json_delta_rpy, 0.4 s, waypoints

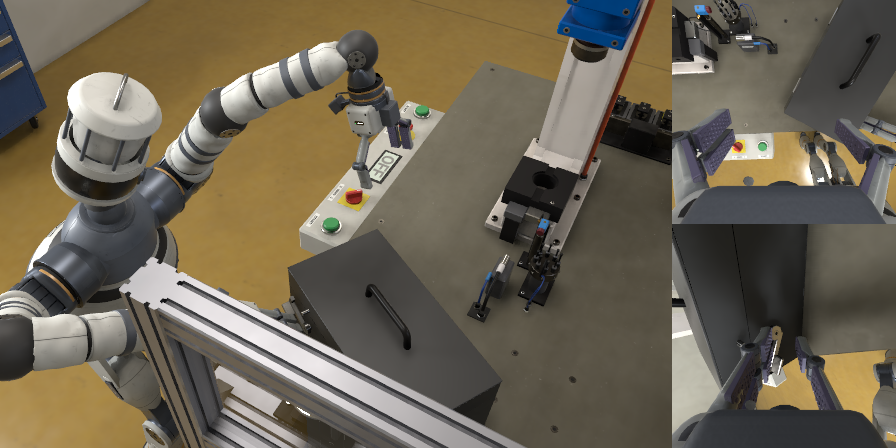R 404 27 110, 35 63 -69, -37 -59 -72, 30. L 467 299 351, 29 -1 -96, -4 -100 0, 120. Camera 826 -498 1138, -34 58 -74, 86 50 0

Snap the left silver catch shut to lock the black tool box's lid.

{"right": {"position": {"x": -64.1, "y": 19.2, "z": -20.8}, "rotation": {"roll": 3.1, "pitch": 7.2, "yaw": 0.4}}, "left": {"position": {"x": 0.1, "y": 0.3, "z": -0.2}, "rotation": {"roll": 0.0, "pitch": 0.1, "yaw": 0.0}}}
